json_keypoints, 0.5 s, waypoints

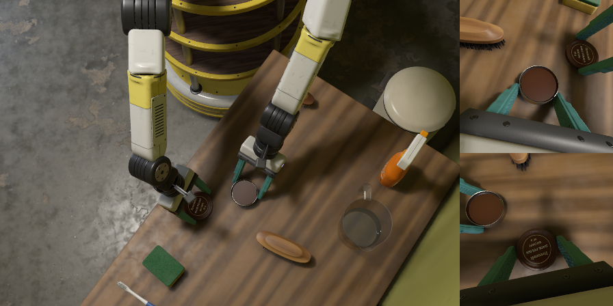R 776 -186 19, 21 31 -93, 82 -57 0, 79. L 747 -43 18, 38 -35 -86, -67 -74 0, 68. Camera 1091 -103 1531, -28 2 -96, 16 99 -3
{"right": {"points": [750.6, -223.3, 130.4, 735.3, -157.8, 19.4, 817.1, -214.1, 19.3]}, "left": {"points": [702.0, -1.5, 121.3, 717.8, -75.7, 18.4, 777.1, -10.3, 18.2]}}

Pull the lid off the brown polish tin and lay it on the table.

{"right": {"points": [750.5, -223.2, 126.0, 729.3, -153.4, 14.9, 823.4, -218.3, 15.0]}, "left": {"points": [714.3, -13.5, 129.1, 711.2, -83.6, 17.7, 784.0, -3.5, 17.9]}}
